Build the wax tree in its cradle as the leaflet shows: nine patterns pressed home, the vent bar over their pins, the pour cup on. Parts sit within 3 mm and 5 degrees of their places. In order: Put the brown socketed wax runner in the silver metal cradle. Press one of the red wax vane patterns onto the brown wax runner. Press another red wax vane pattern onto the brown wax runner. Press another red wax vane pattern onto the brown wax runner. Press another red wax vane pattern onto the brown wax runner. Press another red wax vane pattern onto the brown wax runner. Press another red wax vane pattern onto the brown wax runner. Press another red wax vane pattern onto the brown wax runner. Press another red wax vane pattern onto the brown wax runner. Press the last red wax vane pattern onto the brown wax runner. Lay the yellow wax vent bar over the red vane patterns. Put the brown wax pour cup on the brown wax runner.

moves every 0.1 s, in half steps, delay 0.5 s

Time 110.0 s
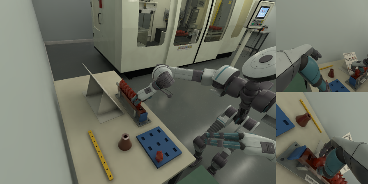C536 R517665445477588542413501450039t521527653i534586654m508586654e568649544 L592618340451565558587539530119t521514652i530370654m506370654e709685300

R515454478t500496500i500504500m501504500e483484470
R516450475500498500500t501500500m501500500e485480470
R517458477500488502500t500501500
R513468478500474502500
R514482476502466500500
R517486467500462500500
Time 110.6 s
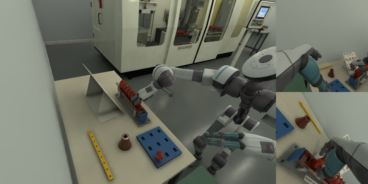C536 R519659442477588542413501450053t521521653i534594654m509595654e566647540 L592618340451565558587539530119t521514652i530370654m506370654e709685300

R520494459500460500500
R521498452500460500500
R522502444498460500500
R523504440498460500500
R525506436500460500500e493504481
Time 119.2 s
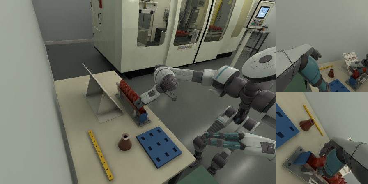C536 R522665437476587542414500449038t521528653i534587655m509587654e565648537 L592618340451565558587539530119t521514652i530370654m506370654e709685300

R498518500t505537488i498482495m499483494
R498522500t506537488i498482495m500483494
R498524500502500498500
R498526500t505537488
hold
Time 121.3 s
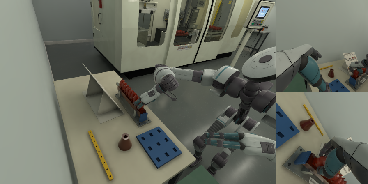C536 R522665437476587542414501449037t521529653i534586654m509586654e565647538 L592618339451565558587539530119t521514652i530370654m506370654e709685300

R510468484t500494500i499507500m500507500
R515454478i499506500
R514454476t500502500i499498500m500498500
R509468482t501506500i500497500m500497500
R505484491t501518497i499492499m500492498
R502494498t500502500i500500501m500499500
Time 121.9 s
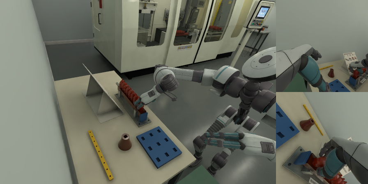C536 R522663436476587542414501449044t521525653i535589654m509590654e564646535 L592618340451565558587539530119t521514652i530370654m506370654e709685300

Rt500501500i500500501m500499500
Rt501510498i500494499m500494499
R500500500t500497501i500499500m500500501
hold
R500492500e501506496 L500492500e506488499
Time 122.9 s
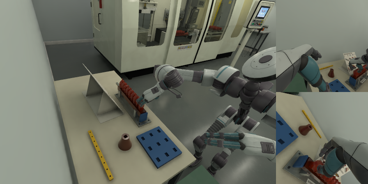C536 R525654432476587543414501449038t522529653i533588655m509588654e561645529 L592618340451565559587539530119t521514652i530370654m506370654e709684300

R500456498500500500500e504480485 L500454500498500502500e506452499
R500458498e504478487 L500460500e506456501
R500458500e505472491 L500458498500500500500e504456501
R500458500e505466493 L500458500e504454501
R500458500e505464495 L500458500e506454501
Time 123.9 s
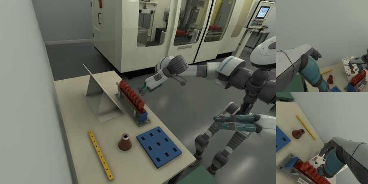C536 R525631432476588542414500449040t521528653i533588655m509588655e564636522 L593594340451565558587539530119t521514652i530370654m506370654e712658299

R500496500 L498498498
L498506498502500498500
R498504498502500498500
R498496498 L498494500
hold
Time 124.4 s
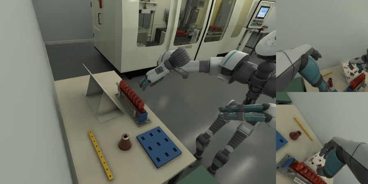C536 R525621432476587542414500449040t521528653i533588655m509588655e565627521 L593584340451565558587539530119t521514652i530370654m506370654e714647300

R500498498
R488504488498500500500e498490498
R471512470493500497500e495480495
R454522452491500495500e493488479
R442530438491498495500
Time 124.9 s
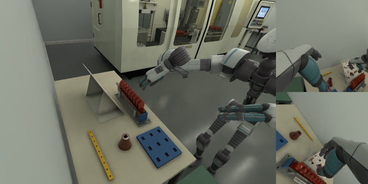C536 R525621432476587543414501449040t521528653i533588655m509588655e566627521 L592585339452565559587538530119t521514652i530370654m506370654e715647301

R435536429489498494500
R430536426487498494500
R430540428487498496500
R432544427487498496500
R435546429487498496500e500512445
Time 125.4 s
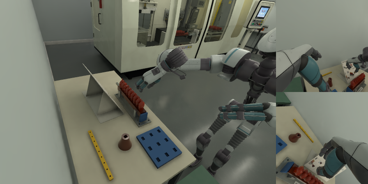C536 R518625425479590539414502450040t521528653i533588655m509588655e564626516 L592585340452565559587538530119t521514652i530370654m506370654e715647301

R435548429487498496500e500506445
R435550431487498496500e505520439
R435556431485498496500e510528434
R437562433485498496500
R437560435485498496500
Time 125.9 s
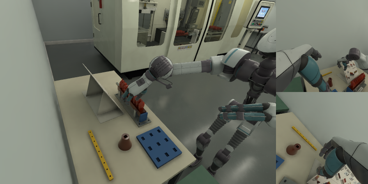C536 R501636405485594530414502449040t521528653i533588655m509588655e563630500 L592585340452565559587538530119t521514652i530370654m506370654e715647301

R442568438485498494500
R442570440485498494500
R445572442485498496500
R447574441485498496500
R449572445485498496500
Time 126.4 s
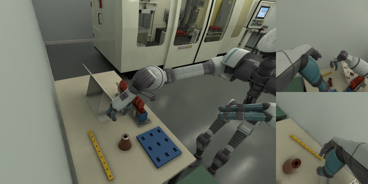C536 R484650387491598520415502448040t521528653i533588655m509588655e565633482 L592585340452565559587538530119t521514652i530370654m506370654e715647301

R454568450485500496500
R464554463490500498500
R476536473492500499500
R488518488
R495506497
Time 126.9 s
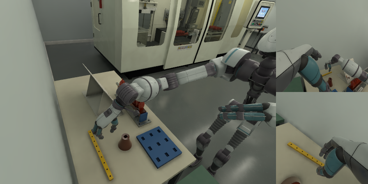C536 R470669371498600508416502446040t521528653i533588655m509588655e569632463 L592585340452565559587538530119t521514652i530370654m506370654e715647301

hold
hold
R502516498
R504534497500498500500
R504548497
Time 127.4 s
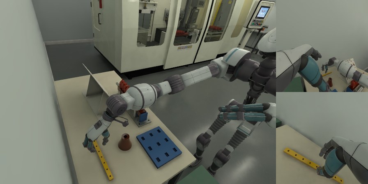C536 R463679364501600501416501446040t521528653i533588655m509588655e571628452 L592585339452565559587538530119t521514652i530370654m506370654e715647301

R502548498498498500500
R502544500
R502538500t500502500i500498500m500498500
R500528500t500505500i500494500m500495500
R500524500t500505500m500495500
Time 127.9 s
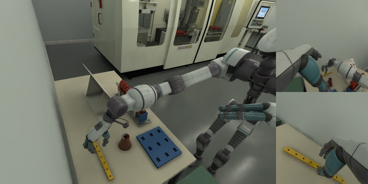C536 R464684364500600501416501445040t521528653i533588655m509588655e572630451 L592585340452565559587538530119t521514652i530370654m506370654e715647301

R500514500t500505500i500494500m500495500
Rt500504500i500494500m500495500
Rt500504500i500494500m500495500
Rt500505500i500494500m500495500
Rt500505500i500494500m500495500
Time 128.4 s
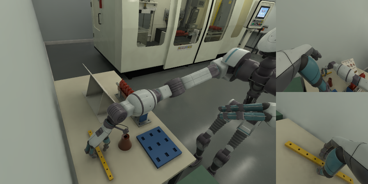C536 R464694364500600500417500445034t521531653i534585655m509585655e574633450 L592585340452565559587538530119t521514652i530370654m506370654e715647301

Rt500505500i500494500m500495500
Rt500506500i500498500m500495500
Rt500501499i500499499m500498499
Rt501516495i499491497m500494497
Rt503529489i497484494m499488493
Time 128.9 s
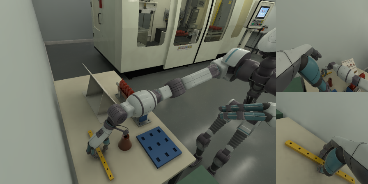C536 R464695364500600500417500445021t521536654i534576655m509578655e574633450 L592585340452565559587538530119t521514652i530370654m506370654e715647301

Rt505540484i496480492m499483492
hold
Rt505538485i497480492
R498490500
R500478500m497483492
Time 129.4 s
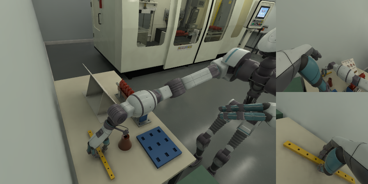C536 R464695364500600500417500445014t521538653i534573655m509574654e574633450 L592585340452565559587538530119t521514652i530370654m506370654e715647301

R500462500
R500450502
R503428504e483480523
R503410508
R502398516
R505396519
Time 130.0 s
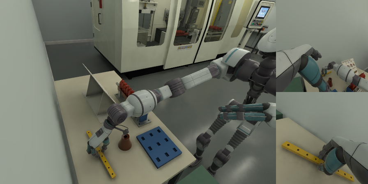C536 R464692364500600500417500445013t521539653i535572655m509574654e573633451 L592585339452565559587538530119t521514652i530370654m506370654e715647301

R506394525
R508394529
R508398537500502498500
R511400543
R512404553e483472547
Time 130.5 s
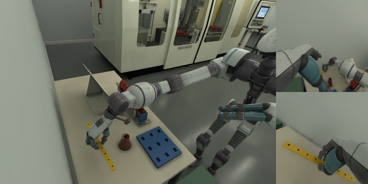C536 R465671366500600500417500445013t521539653i535572655m508574654e569628459 L592585340452565559587538530119t521514652i530370654m506370654e715647301

R515408558502500500500e482472551
R518416566
R521424574
R525434583
R528446591500502498500
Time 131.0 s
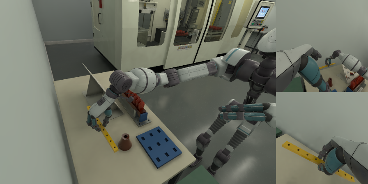C536 R467644375500600500416499446013t521539653i535572655m508574654e565622469 L592585339452565559587538530119t521514652i530370654m506370654e715647301

R531466596t507537484
R533482600
R536502602e507524598
R538516601501500496500e512526603
R539528599
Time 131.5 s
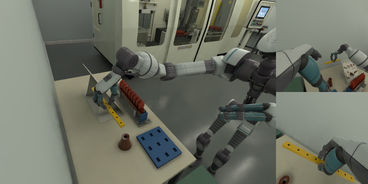C536 R472624393499600500416499446013t521539653i535572655m508574654e562621487 L592585339452565559587538530119t521514652i530370654m506370654e715647301

R539536597
R539540593
R539544593502502498500
R538548591
R538550591
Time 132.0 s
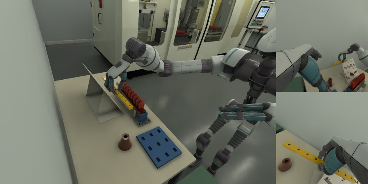C536 R482623419499600500415499447013t521539653i535572655m508574654e564628513 L592585340452565559587538530119t521514652i530370654m506370654e715647301

R536550592
R536548592e555494611
R536544588
R535538582
R528530563i495479491m499482491
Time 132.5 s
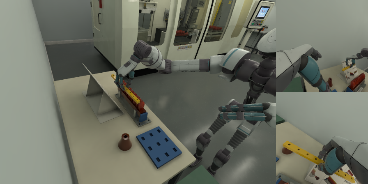C536 R492634443499600501415499447013t521540653i535572655m508574654e574635540 L592585340452565559587538530119t521514652i530370654m506370654e715647301

R517518542
R507508521
hold
hold
hold
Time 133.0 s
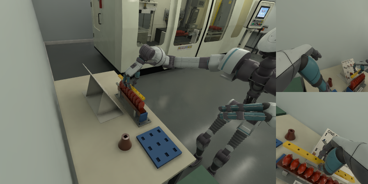C536 R502645465499600501415500447013t521539653i535572655m508574654e588631566 L592585340452565559587538530119t521514652i530370654m506370654e715647301

R495510495496502501500
R491520491494504501500
R493524493496504501500
R498520498
R500518500
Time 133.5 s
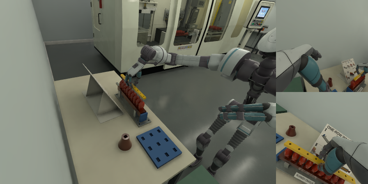C536 R503646469500600501415500447013t521539653i533573655m508574654e590629569 L592585339452565559587538530119t521514652i530370654m506370654e715647301

R500516500
R500516500
R500514500
R500508500
R500504500
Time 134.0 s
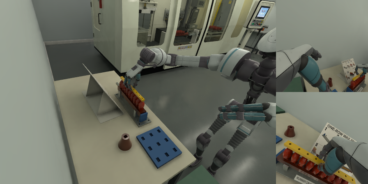C536 R502651468499600498414498449013t521539653i533573655m508573654e591632569 L592585340452565559587538530119t521514652i530370654m506370654e715647301

hold
hold
Rt502519494i498489496m500491496
R500502500t500501500i500499500m500499500
Rt500499500i500501500m500501500
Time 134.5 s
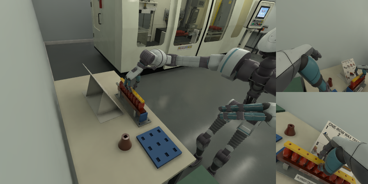C536 R502654468499600498414498449014t521539653i533573655m508573654e592632570 L592585340452565559587538530119t521514652i530370654m506370654e715647301

L500500500
Rt500500499i500501500m500501500
R500498500i500501500m500501500
R500486500t500496500i500505500m500505500
R500472500t501493500i500511499m500510499
R500460500t501491500i500512499m501511500
R500458500t501500500i500502500m501501500
R500470500t500500501i500501500m501501500
R500482500t500498500i500502500m500503500
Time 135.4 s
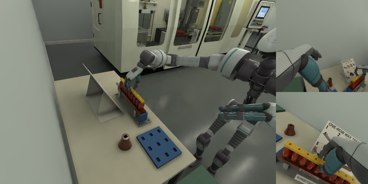C536 R502654468499600498414498449019t521536653i534575655m508576655e591632569 L592585340452565559587538530119t521514652i530370654m506370654e715647301

Rt500493500i500508500m500509500
Rt500490500i500510500m500510500
Rt500489500i500511500m500511500
Rt500488500i500511500m500511500
Rt500488500i500511500m500511500
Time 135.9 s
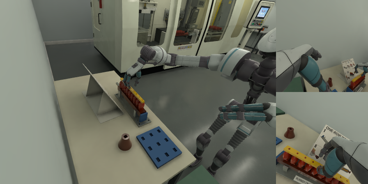C536 R502645468499600498414498449033t522531653i534584655m509584654e589630568 L592585340452565559587538530119t521514652i530370654m506370654e715647301

Rt500490500i500510500m500510500
Ri500506500m500506500
hold
hold
hold
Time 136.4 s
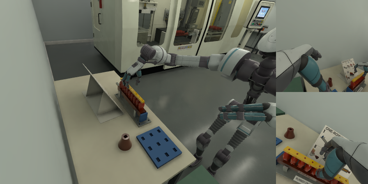C536 R502645468499600498414498449064t521516653i534600655m509601654e589630568 L592585340452565559587538530119t521514652i530370654m506370654e715647301

hold
Re500476510
Re501456520
R500498500e503452522
Re502458516
Re505458517
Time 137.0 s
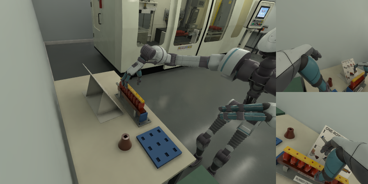C536 R502645468499600498414498449080t521508653i534608655m509608654e589630568 L592585340452565559587538530119t521514652i530370654m506370654e715647301

Re504462516
Re504464514
Re504468512
hold
hold
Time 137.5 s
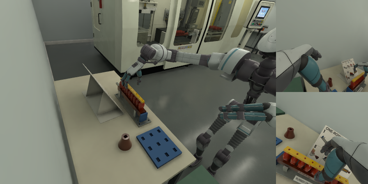C536 R502645468499600499414499449080t521508653i534608655m509608654e590620572 L592585340452565559587538530119t521514652i530370654m506370654e715647301

hold
hold
R500500498
R500498484496506499500
R499498464490512500500
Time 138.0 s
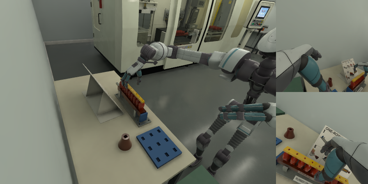C536 R502644468499600498414498449080t521508653i534608655m509608654e590613574 L592585340452565559587538530119t521514652i530370654m506370654e715647301

R499500438484518498500
R500500421479522497500
R500502409477526497500
R498504407477526497500
R500508407477528497500
R499510411475528498500e475538445
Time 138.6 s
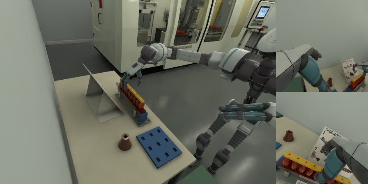C536 R502644461500600491410496456080t521508653i534608655m509608654e588617570 L592585340452565559587538530119t521514652i530370654m506370654e715647301

R501516413475528498500
R500520419475528498500
R502528423475528498500
R501532427475526498500
R502536431475526498500
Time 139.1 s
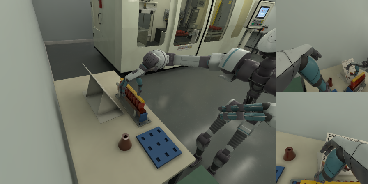C536 R501646436498596471402492481080t521508653i534608655m509608654e580628556 L592585340452565559587538530119t521514652i530370654m506370654e715647301

R500536435475528498500
R503540437477528497500e500550447
R503540439477528497500
R501542443475528498500
R502544445475528496500
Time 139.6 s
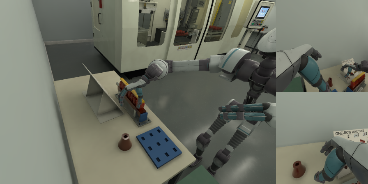C536 R501652415491587451400494507080t521508653i534608655m509608654e577641541 L592585340452565559587538530119t521514652i530370654m506370654e715647301

R502540447477526497500
R502536449479524497500
R502528459484520498500
R502518471490514500500e505522469
R500508488
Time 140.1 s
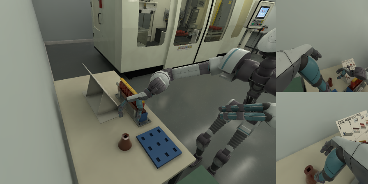C536 R501662399480575437405502533080t521508653i534608655m509608654e578655527 L592585340452565559587538530119t521514652i530370654m506370654e715647301

R500502498498502500500
hold
R500500500
R500502498
R500512498494500503500
